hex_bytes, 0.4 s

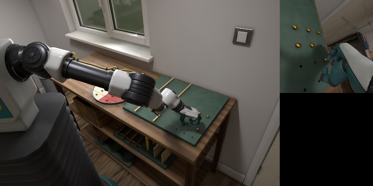R 186 763 687, 6 98 -20, 99 -4 9, 11, tips 17 29 106, 17 65 107, 7 44 74, -10 40 66, -21 39 60. Base. Camera 814, -6 60 79, 99 11 0

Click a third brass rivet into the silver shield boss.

77C9638847F7805821E26800800800800800800800800800800800800800800800800800800
